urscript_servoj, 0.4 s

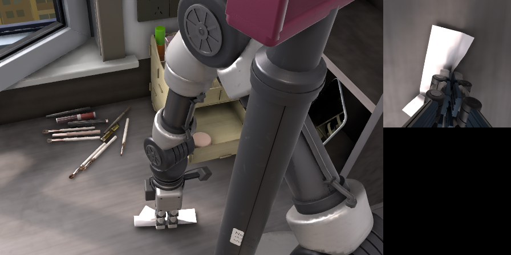R joints -68 39 130 0 11 125, 161 326 26, 0 0 -100, -84 -54 0, 2. Torso joints 13. Camera -296 117 845, 66 24 -71, 41 -91 7
servoj([-1.1882, 0.6871, 2.2648, 0.0074, 0.1900, 2.1862])
rq_move(251)
set_torso([0.013])

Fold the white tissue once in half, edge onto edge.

servoj([-1.1922, 0.6303, 2.2800, 0.0061, 0.2316, 2.1916])
rq_move(255)
